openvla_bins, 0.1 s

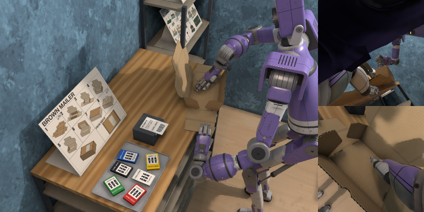R 307 -97 1894, 33 70 63, -95 23 23, 30, tips 55 104 74, 27 144 97, 4 153 102, -18 145 97. L 234 129 1683, 19 -47 86, -5 87 49, 48, tips 15 -15 124, 21 -78 125, 4 -78 125, -13 -79 122. Base. Camera 2067, 0 -73 -68

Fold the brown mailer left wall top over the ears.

128 128 128 128 128 128 40 128 128 128 128 128 128 128 128 128 128 128 128 130 123 134 128 128 128 127 128 128 128 128 128 128 128 128 128 128 128 128 128 128 128
